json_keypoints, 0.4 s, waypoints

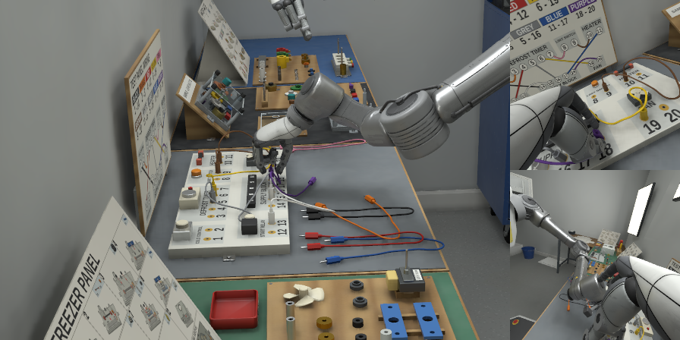R 590 -151 343, -41 22 -88, 7 98 21, 73, tips 9 -10 133, 16 112 134, 7 47 80, -11 43 71. L 691 -46 51, 5 -22 -98, -100 0 -5, 10, tips 16 -32 134, 17 -69 135, 7 -47 75, -10 -43 71. Base. Camera 664 1831 734, 3 -94 -34, -100 -2 -5
{"right": {"points": [639.4, -176.5, 448.6, 586.6, -196.1, 332.8, 592.8, -105.0, 352.2], "thumb": [8.7, -10.3, 132.9], "index": [16.3, 111.8, 134.2], "middle": [6.9, 46.8, 80.0], "ring": [-10.6, 43.2, 71.4]}, "left": {"points": [685.4, -19.6, 168.0, 676.1, -45.6, 50.2, 705.8, -45.5, 51.6], "thumb": [15.5, -32.1, 133.9], "index": [16.6, -68.7, 135.2], "middle": [7.2, -47.3, 75.5], "ring": [-10.4, -43.2, 70.7]}, "base": [0.0, 0.0, 0.000]}

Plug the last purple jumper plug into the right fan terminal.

{"right": {"points": [639.2, -176.6, 448.7, 586.4, -196.2, 332.9, 592.6, -105.1, 352.3], "thumb": [8.8, -9.7, 133.2], "index": [16.4, 112.0, 134.1], "middle": [6.9, 46.8, 80.1], "ring": [-10.6, 43.2, 71.5]}, "left": {"points": [684.5, -41.4, 199.7, 674.2, -67.3, 81.9, 706.0, -67.2, 83.4], "thumb": [15.0, -31.1, 134.5], "index": [15.7, -69.7, 135.2], "middle": [6.2, -47.5, 78.8]}, "base": [-0.1, 0.0, 0.000]}
